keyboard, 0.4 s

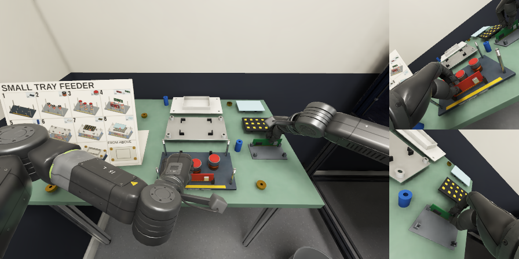R 295 444 443, 0 100 7, 1 -7 100, 0, tips 15 39 124, 24 51 126, 6 52 124, -10 43 56, -22 42 51. L -22 424 272, 11 93 35, -5 35 -93, 0, tips 14 -41 124, 23 -54 125, 4 -53 125, -10 -43 56, -22 -42 51. Base. Head 1 35. Camera 490, 0 66 75, 100 0 0

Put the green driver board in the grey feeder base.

L> f9
